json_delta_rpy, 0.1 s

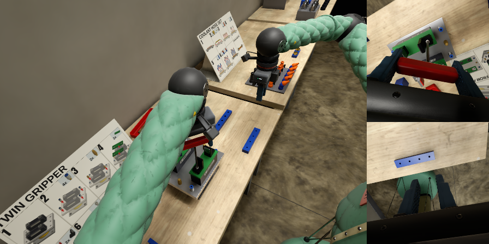R 524 -271 218, -1 1 -100, -1 -100 -1, 28. L 600 95 262, 0 -1 -100, 63 77 0, 83. Base. Camera 376 408 738, 45 -56 -70, -83 -54 -11

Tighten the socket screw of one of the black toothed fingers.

{"right": {"position": {"x": -0.5, "y": -0.2, "z": 0.2}}, "left": {"position": {"x": -0.2, "y": -0.3, "z": 5.2}, "rotation": {"roll": 0.0, "pitch": 0.0, "yaw": 7.9}, "grip": 0.55}}
